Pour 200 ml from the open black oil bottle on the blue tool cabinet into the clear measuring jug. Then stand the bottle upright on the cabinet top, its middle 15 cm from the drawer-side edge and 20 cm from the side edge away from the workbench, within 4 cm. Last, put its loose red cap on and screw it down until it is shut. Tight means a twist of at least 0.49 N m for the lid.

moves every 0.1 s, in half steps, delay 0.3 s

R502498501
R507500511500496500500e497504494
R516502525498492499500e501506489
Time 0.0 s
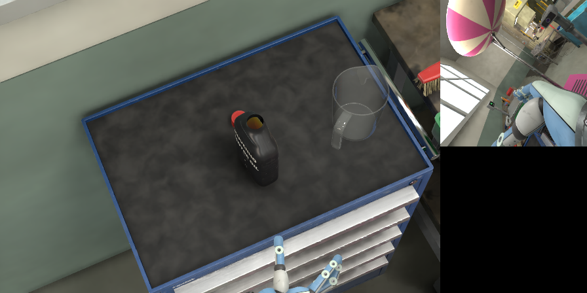C564 R522790340532487594594511469081t513490603i518589604m503590605r489590602l476588586e560811238

R525510549494484499500e519500499
R533522576492474498500e535492511
R531536596490468497500e542488519
R520552601487464495500e539486525
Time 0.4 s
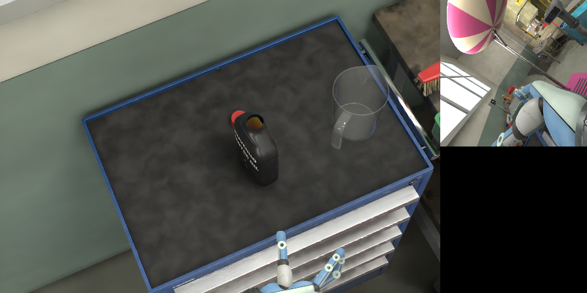C564 R524791344528487595596510473081t513490603i518589604m503590605r489590602l476588586e560812237

R509566602483462493500e533484530
R496578597483462493500e526484535
R484586585482462492500e520484537
R477596577480462491500e514484540
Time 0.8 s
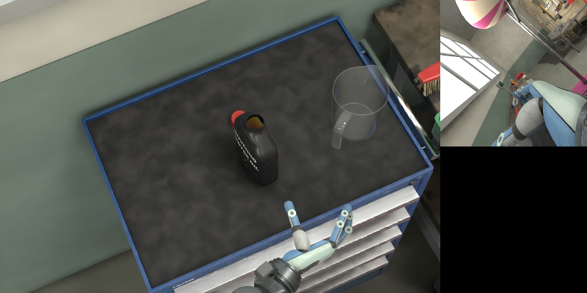C564 R528800365504495600600506496081t513490603i518589604m503590605r489590602l476588586e568810241

R471602564479464493500e508484542
R464606555479466493500e503484548
R460602546482470492500e498482552
R462592538483474493500e494484554
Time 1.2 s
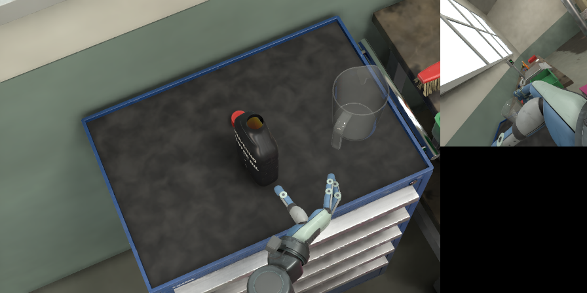C564 R523820383478509597597501522081t513490603i518589604m503590605r489590602l476588586e572806249

R471574532487480495500e493486549
R482552524492488498500
R491526516
R499508506
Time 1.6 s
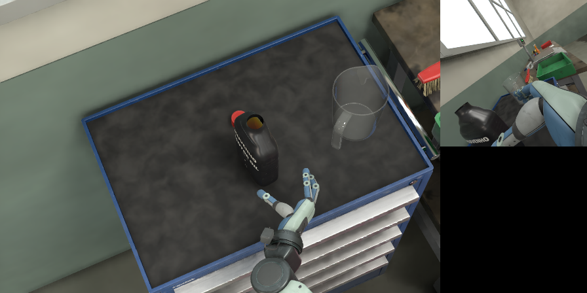C564 R514842392459523588591500542081t513490603i518589604m503590605r489590602l476588586e571802260

R502500501
hold
hold
hold
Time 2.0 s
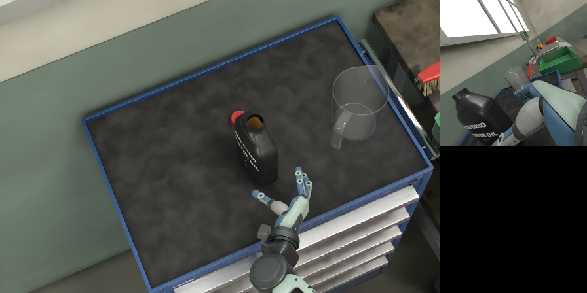C564 R512847395456526586589500545081t513490603i518589604m503590605r489590602l476588586e570801266

hold
R504496500
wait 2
R502500501
R499502513500498500500
R497504530500496500500
R489508547500494500500
R484514556500494500500
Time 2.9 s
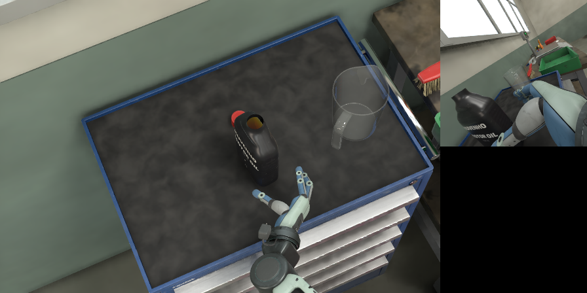C564 R512847395456525586589500545081t513490603i518589604m503590605r489590602l476588586e570801266

R483514555500496500500
R479514548
R479512541500498500500
R480512539
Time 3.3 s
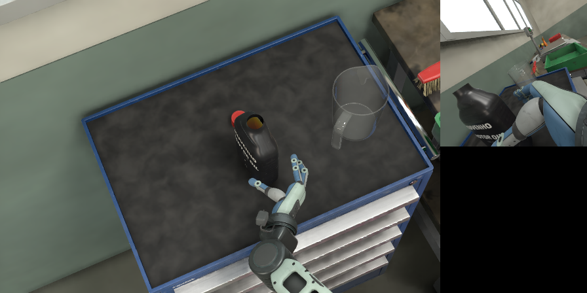C564 R510849404453526584587500549081t513490603i518589604m503590605r489590602l476588586e568799276

R486506529
R491506520
hold
hold
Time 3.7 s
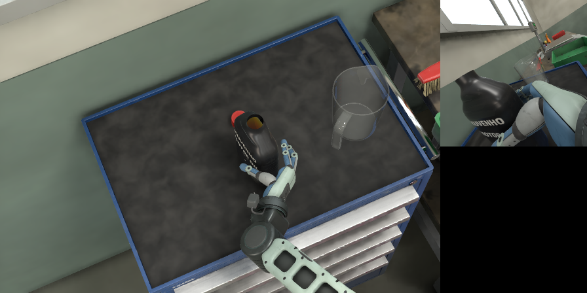C564 R505852414452526584587500550081t513490603i518589604m503590605r489590602l476588586e566798289

R501498498
hold
Rt500504501i500496501m500496500r500496500l500497502
R503498499i500495501m500495500r500495500
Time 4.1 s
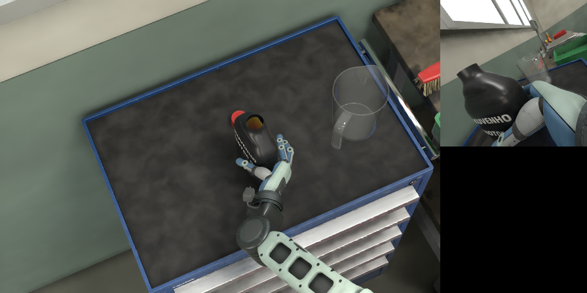C564 R503853417452526584587500550081t513490603i518589604m503590605r489590602l476588586e565798293

Rt500504501i500494501m500495500r500495500l500497502
Rt500506500i500495500m500495500r500495500l500496502
Rt500506500i500495500m500495500r500495500
Ri500496500m500495500r500495500l500497502
